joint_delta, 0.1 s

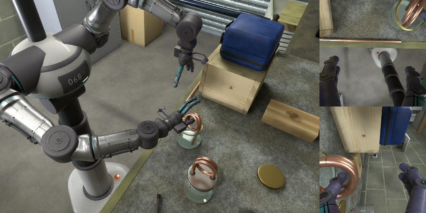R joints 71 5 102 58 -19 -17 -98, 470 135 139, 38 93 -2, -8 5 100, 70, tips 0 -41 96, 8 40 97, -8 40 97. L joints 147 -3 -10 81 9 -67 80, 384 210 184, 0 0 -100, 0 -100 0, 83, tips 0 50 96, 8 -49 97, -8 -49 97. Torso joints 421. Camera 630 -330 652, -36 59 -72, 84 55 2

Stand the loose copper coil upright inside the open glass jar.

R500516496525500510505500t500499500i500500500m500500500
